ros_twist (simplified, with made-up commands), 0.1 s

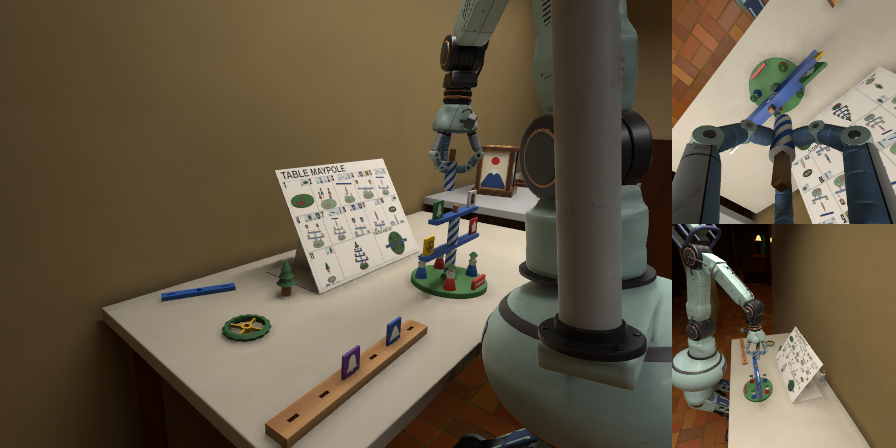R 261 -209 270, 1 0 -100, 96 28 1, 19, tips 0 -19 132, 15 8 132, -14 8 131. Base. Camera -168 641 393, 65 -71 -26, -74 -68 2

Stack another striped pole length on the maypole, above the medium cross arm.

twist: {linear: {x: -0.038, y: -0.026, z: -0.062}, angular: {x: 0.03, y: 0.02, z: 0.03}}
gripper: {position: 0.004}
thumb: {thumb_x: 0.000, thumb_y: 0.000, thumb_z: 0.000}
index: {index_x: 0.000, index_y: 0.000, index_z: 0.000}
middle: {middle_x: 0.000, middle_y: 0.000, middle_z: 0.000}
cmd_vel: {linear: {x: 0.000, y: 0.000}, angular: {z: 0.00}}
